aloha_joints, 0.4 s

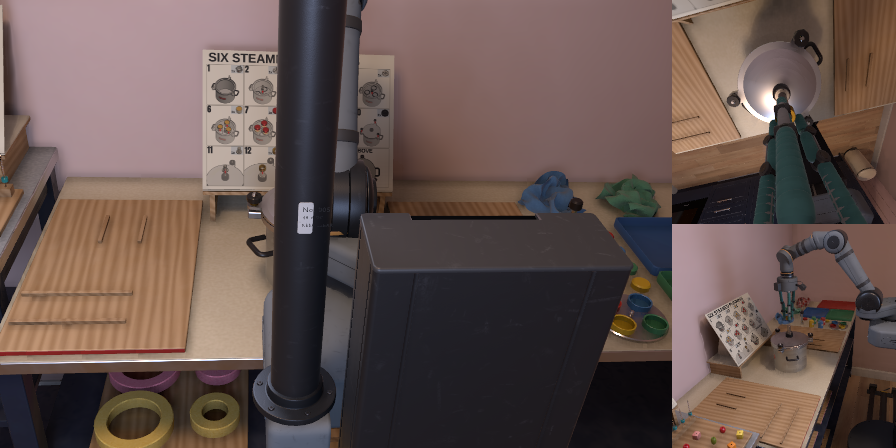R joints -47 50 26 87 -22 79 -54, 554 95 292, 1 0 -100, 49 -87 1, 30. Torso joints 806. Base. Camera -600 219 864, 83 -12 -54, -11 -99 7
[-0.819, 0.870, 0.453, 1.522, -0.392, 1.372, -0.949, 0.24, 0.806, 0.000, 0.000, 0.000]

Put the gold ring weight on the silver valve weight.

[-0.868, 0.931, 0.488, 1.537, -0.372, 1.309, -0.938, 0.22, 0.806, 0.000, 0.000, 0.000]
